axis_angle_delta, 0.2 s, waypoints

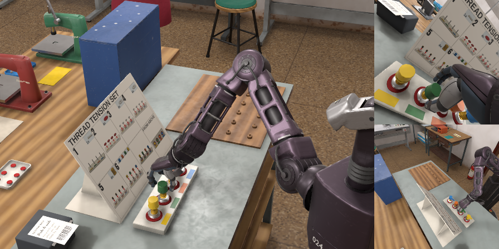R 266 -515 81, 0 0 -100, 48 -87 0, 46, tips 11 10 105, 20 68 105, 6 69 106, -8 34 54, -18 33 48. Base. Camera 860 538 1127, -45 -69 -57, -83 56 -2

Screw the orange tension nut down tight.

position: 0.0 0.0 1.1; rotation: -0.05 0.44 0.90 0.4; gripper: 4.5; thumb: 0.0 0.0 0.0; index: 0.0 0.0 0.0; middle: 0.0 0.0 0.0; ring: 0.0 0.0 0.2; little: 0.0 0.0 0.0
base: 0.0 0.0 0.1
